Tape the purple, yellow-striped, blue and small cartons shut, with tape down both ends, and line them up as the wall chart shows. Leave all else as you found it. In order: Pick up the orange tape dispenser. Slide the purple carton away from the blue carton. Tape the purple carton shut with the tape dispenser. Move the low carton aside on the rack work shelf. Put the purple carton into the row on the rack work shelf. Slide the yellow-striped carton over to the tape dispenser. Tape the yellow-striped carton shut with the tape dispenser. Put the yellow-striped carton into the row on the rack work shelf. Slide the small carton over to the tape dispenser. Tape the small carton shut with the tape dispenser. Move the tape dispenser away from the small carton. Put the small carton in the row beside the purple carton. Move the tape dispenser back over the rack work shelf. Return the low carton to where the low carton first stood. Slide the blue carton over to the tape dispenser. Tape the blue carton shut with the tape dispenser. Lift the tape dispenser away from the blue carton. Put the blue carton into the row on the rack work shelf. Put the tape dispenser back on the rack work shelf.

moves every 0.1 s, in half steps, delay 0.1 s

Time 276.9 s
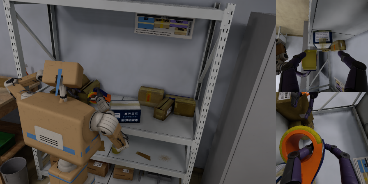C525 R432670595461496592516401502020t500476646i500512645e490721508 L394687610584552511487500599090t500553646i500447647e289662574

hold
R498498498
hold
R498496498
hold
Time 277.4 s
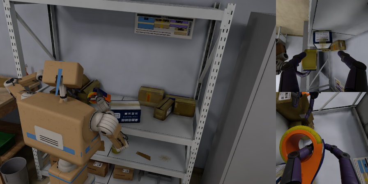C525 R432671595461496592516401503020t500476646i500512645e489722508 L394687610584552511487500599090t500553646i500447647e289662574

hold
hold
B500499496
B500495484
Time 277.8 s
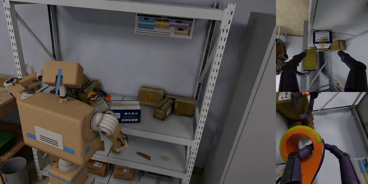C525 R432670595461496592516401503020t500476646i500512645e489721508 L394687610584552511487500599090t500553646i500447647e289662574

B499490467
B499486451
Ri500466480 B499483441
B498481435
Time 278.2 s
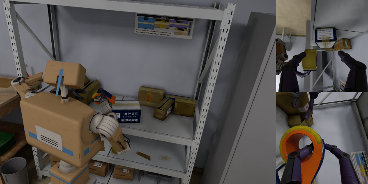C525 R444670590469496595516401501020t500476646i500512645e494722499 L408687608585552503496500600090t500553646i500447647e300662583

B498480433
B499482440
B499485450
B499490465
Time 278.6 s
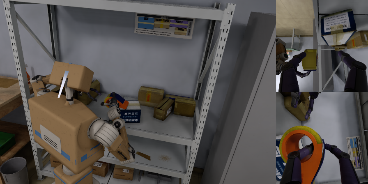C525 R469670577487496599516401498020t500476646i500512645e500722478 L437687602584553487515500599090t500553646i500447647e326662597

B500495482
hold
hold
hold
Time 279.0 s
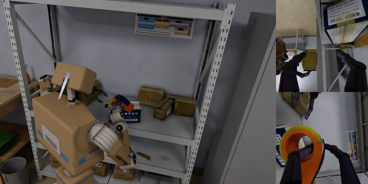C525 R477670572494496600516401497020t500476646i500512645e501721471 L446687598583553482522500598090t500553646i500447647e335662601

hold
hold
hold
hold
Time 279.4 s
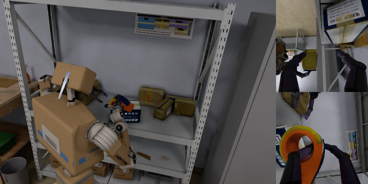C525 R477670572494496600516401497020t500476646i500512645e502721471 L446687599583552482522500598090t500553646i500447647e335662601

L531512526501488520500t500510500i500490500
L559526555503476539500t500522500i500479500
L574528563504472545500t500528495i500469492
L567528556504474543500t500534483i500463483e641450519
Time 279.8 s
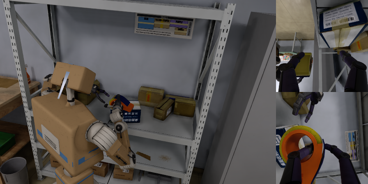C525 R477670572494496600516401497020t500476646i500512645e502721471 L452690605577563488514502599110t500564647i500437647e347660606

L556524548505476539500t500528481i500470482e622438505
L545518540504478533500e608434491
L536512533504482527500t500507493i500492494e591446484
L530508528505486521500e579456481
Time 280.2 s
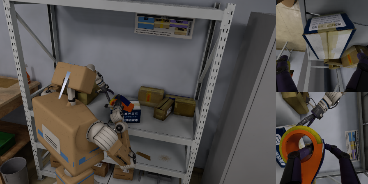C525 R477671572494496600516401497020t500476646i500512645e501722471 L464697616557582499497503600126t500600629i500400631e373649608

L520506519504490515500e557470484
Ri500466481 L511502510503492508500e532480488
hold
Rt500531485 L502496498
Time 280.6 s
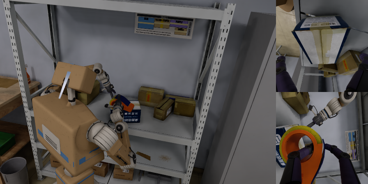C525 R477670572494496600516401497020t500476646i500512645e501722471 L468699621547588504489501599126t500601626i500398629e384642605

hold
hold
hold
hold
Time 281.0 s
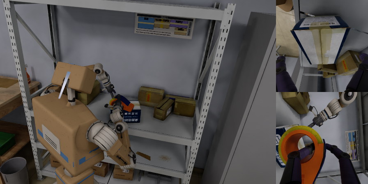C525 R477670572494496600516401497020t500477646i500514646e501722471 L469699622547588505489500599126t500601626i500398629e385642605

L541514496510500501500
L583534495520498503500
Rt500529486i500464479 L598544491524498503500
L584544493522498501500
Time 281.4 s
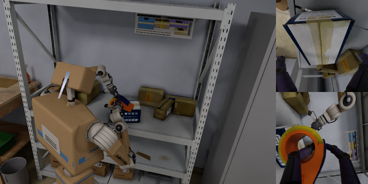C525 R477670572494496600516401497020t500477645i500514646e501722471 L477703622546588511488494599126t500601626i500398629e394642602

L553548495516500500500
L523548497508500499500
L503532510
L497512522498500498500
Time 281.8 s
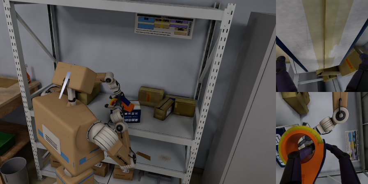C525 R477670572494496600516401497020t500477645i500514646e501722471 L489713622545587520488483598126t500601626i500398629e406648598

L496508516482500498500
L496516501468500496500
L499512492474500496500
L499502490
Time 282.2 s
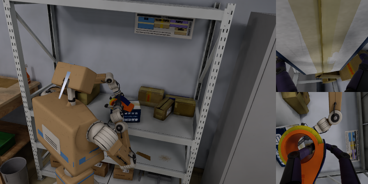C525 R477670572494496600516401497020t500477645i500514646e501722471 L489717625546588510488495599126t500601626i500397628e407651598

hold
L497496494
hold
hold
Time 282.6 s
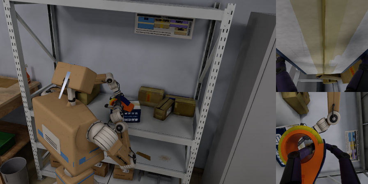C525 R477670572494496600516401497020t500477645i500514646e501722471 L489718624547588506488500599126t500601626i500397628e407651597

Lt500495505i500506504
hold
Lt500500499
Lt500498502i500500499
Lt500489507i500512508
Lt500490507i500511507
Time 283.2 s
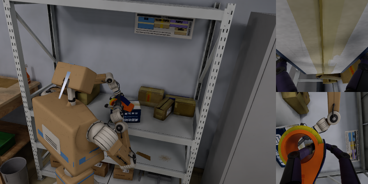C525 R477670572494496600516401497020t500477645i500514646e501722471 L489718624547588506488500599126t500599629i500403632e407651597

Lt500490507i500512508
Lt500491506i500513508
Lt500491506i500514508
Lt500490506i500515509
Lt500489507i500516509
Li500517509
Lt500488507i500518510
L490500497t500487508i500519511
L451500501500498500500t500486508i500520511
L406500507t500486508i500522511
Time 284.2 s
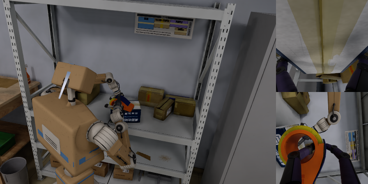C525 R477670572494496600516401497020t500477645i500514646e501722471 L489717624547588506488500599126t500595631i500406634e407651598

L382500510500498500500t500486508i500524512
L380500510t500485509i500526513
L380500510500498500500
L381500512t500484509i500528513e387504513
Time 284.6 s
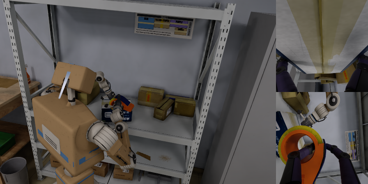C525 R477670572494496600516401497020t500477645i500514646e501722471 L467717626547588507486500599126t500595632i500406634e383653607

L379500512t500483509i500530513e389500503
L380500510500500502500t500482510i500531514
L384500508500498502500t500481510i500532514
L392502509t500480510i500533514
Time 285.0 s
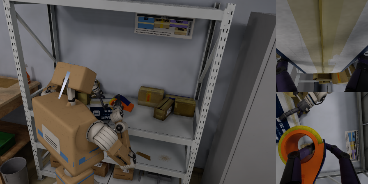C525 R477670572494496600516401497020t500477645i500514646e501721471 L439717628547588508484500599126t500594632i500407634e353654607

L433502505i500535514
L472502500t500479511i500536515
Lt500478511i500538515
hold
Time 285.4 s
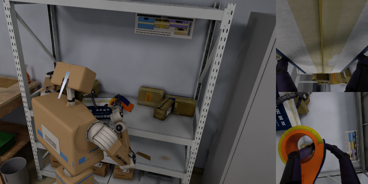C525 R477670572494496600516401497020t500477645i500514646e501721471 L428717630547588508484500599126t500594632i500408635e346655605

L496500497500500500500t500477511i500540515 B500500499
B501500494
B504500485
B507500475
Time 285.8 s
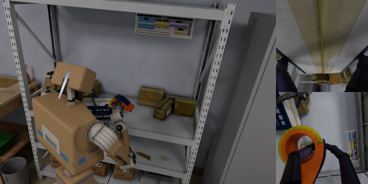C525 R477670572495496600516401497020t500477645i500514646e501721471 L428717630547588508484500599126t500594632i500408635e346655606

B509500464
B511500454
B514499445
B516499437
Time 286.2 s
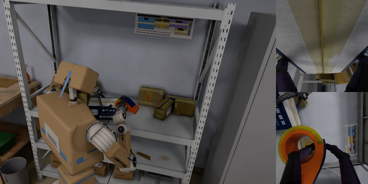C525 R488670568505496600516401495020t500477645i500514646e502721465 L445717631547588503494500600126t500594632i500408635e361655615

B518499430
B519499425
B519499422
B520499418
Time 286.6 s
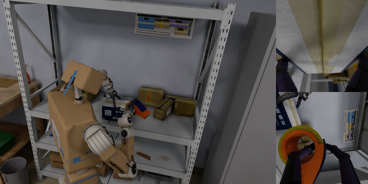C525 R509671557524496597514401492020t500477645i500514646e502721453 L479717627547588493514500599126t500594632i500408635e394655628

B520499418
B520499419
B519499424
B519499426
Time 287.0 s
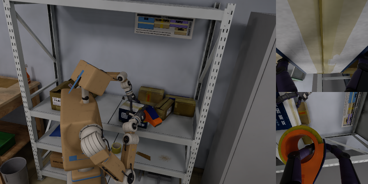C525 R530671539547496588512401489020t500477645i500514646e498721439 L518717614544588482537500593126t500594632i500408635e435655635

B517499433
B515500439
B513500446
B511500455
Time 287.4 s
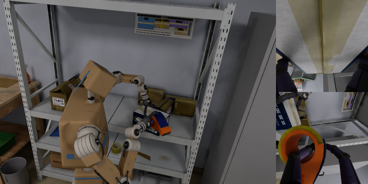C525 R545670517565496576509401487020t500477645i500514646e491721427 L550717593539588473557500582126t500594632i500408635e477655633

B509500466
B506500477
B503500488
hold
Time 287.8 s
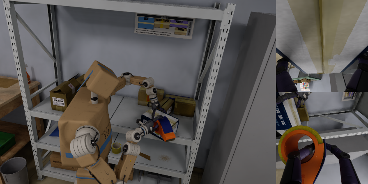C525 R550670508572496570508401486020t500477645i500514646e489721424 L561717583536588469564500577126t500594632i500408635e489655630

hold
hold
hold
L447504505500500502500
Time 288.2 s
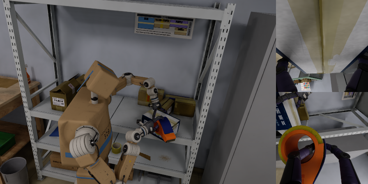C525 R550670508572496569508401486020t500477645i500514646e488721424 L562717583536588469565500576126t500594632i500408635e490655629

L395510518
L379510540502498502500
L389510555502494502500
L392510554500490502500
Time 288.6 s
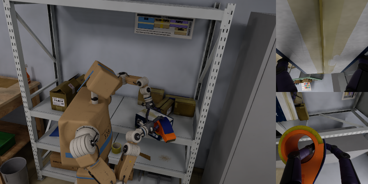C525 R549670508572496569508401486020t500477645i500514646e488721424 L546717587536588470564500577126t500595631i500409635e476657636

L387508547500486502500
L383508543500484502500
L385508541500486500500
L394508552502486502500
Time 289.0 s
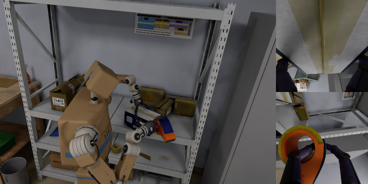C525 R550670508572496569508401486020t500477645i500514646e489721424 L524718597539588473556501583126t500595631i500409635e450660640

L406510570502484502500e371486470
L415510587500484502500e380476459
L422508600500486502500t500474513i500538515
L425510605500484500500e417486456
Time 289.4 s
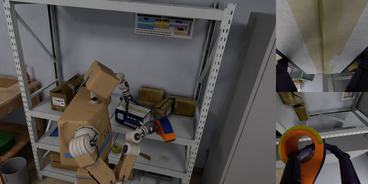C525 R550670507572496569508401486020t500477645i500514646e489721424 L505717611542588478547500588126t500595631i500409635e424659634

L425510605500484500500e433474459
L425510609500484502500e450472467
L427508605500484502500
L427510607500482500500
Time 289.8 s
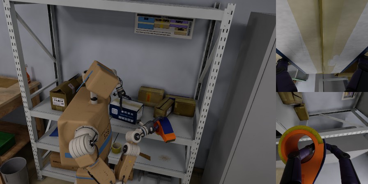C525 R550670507572496569508401486020t500477645i500514646e489721424 L490718632544588482538500592126t500594631i500408635e409654626

L429512605500482500500
L429512605500482502500
L431512606500484502500
L442512611500486500500
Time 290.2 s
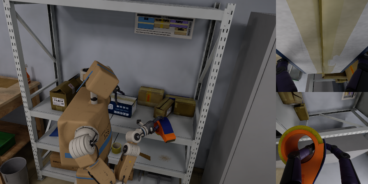C525 R550670507572496569508401486020t500477645i500514646e489721424 L476717654546588487528500596126t500594632i500408634e408650624

L462512614500488500500
L492512618
L521510614
L552504594
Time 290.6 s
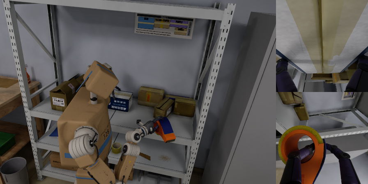C525 R549670507572496569508401486020t500477645i500514646e489721424 L469717677547588490521500598126t500594632i500408634e421645631

L575500571
L571500544
L545500524
L529500510
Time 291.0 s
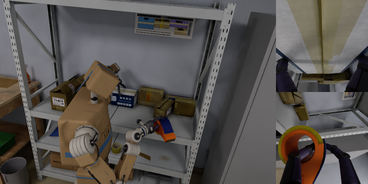C525 R550671508572496569508401486020t500477645i500514646e489721424 L481717693546588490521501598126t500594632i500408635e448647639

L522500499
L523500493
L521500491
L513500492
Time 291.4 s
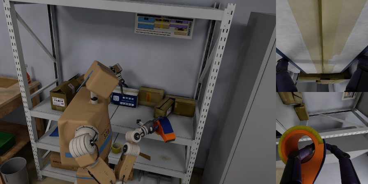C525 R549670508572496569508401486020t500477645i500514646e489721424 L487717695546588490520500598126t500594632i500408635e452648639

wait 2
Lt500477512i500534514
Lt500490506i500515508
Lt500501500i500499500
Lt500503498i500497499
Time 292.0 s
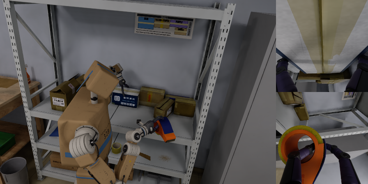C525 R550670508572496569508401486020t500477645i500514646e489721423 L489717694547588490520500598126t500595631i500407634e452648639

Lt500503497i500496498
hold
hold
hold
hold
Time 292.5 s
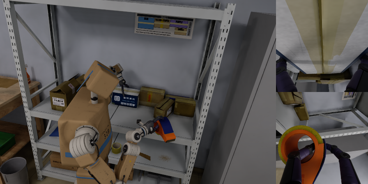C525 R550670508572496569508401486020t500477645i500514646e489721423 L489718694547588490520500598126t500599628i500402631e452648639

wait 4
Li500500501
hold
Lt500499501i500501501
L498496498
L498488500510498497500
L496478497521500495500i500502501
L491470493527502496500
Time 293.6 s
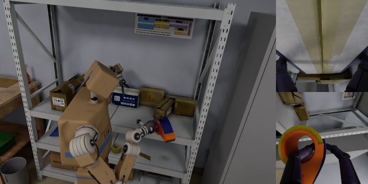C525 R550671508572496569508401486020t500477645i500514646e489721423 L489717695547588493520498598126t500598629i500401631e450647639

L489470492531500496500e398494482
L491470491540500491500t500501499i500497498e379502469
L495474489548500488500t500502499e382518462
L505488491548500490500
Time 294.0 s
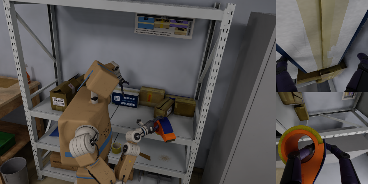C525 R549670508572496569508401486020t500477645i500514646e488721423 L488711694552584517519469593126t500598628i500402632e422647632

L512500498542500492500t500502499i500498498
L514508518527500492500i500499499
L509510536515500494500
L507506537
